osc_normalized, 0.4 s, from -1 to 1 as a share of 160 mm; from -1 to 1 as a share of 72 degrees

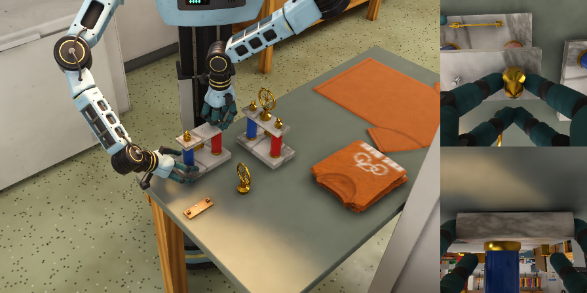R 351 -125 31, -41 67 -62, -85 -53 0, 91, tips 19 -52 130, 19 55 130, -19 44 132, -19 -43 132. L 310 -6 155, 0 0 -100, -49 87 0, 15, tips 18 16 130, 19 -15 130, -19 -5 131, -19 5 131. Base. Camera 1320 -154 985, -73 11 -67, 15 99 0

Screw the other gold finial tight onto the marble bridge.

[0.000, 0.000, 0.000, 0.000, 0.000, 0.000, -0.34, 0.000, 0.031, -0.001, 0.000, -0.043, -0.005, 0.000, -0.046, -0.006, 0.000, 0.045, -0.004, 0.007, -0.011, 0.000, 0.001, -0.001, -0.085, 0.99, 0.000, 0.000, 0.000, 0.000, 0.000, 0.000, 0.000, 0.000, 0.000, 0.000, 0.000, 0.000, 0.000, 0.000, 0.000]
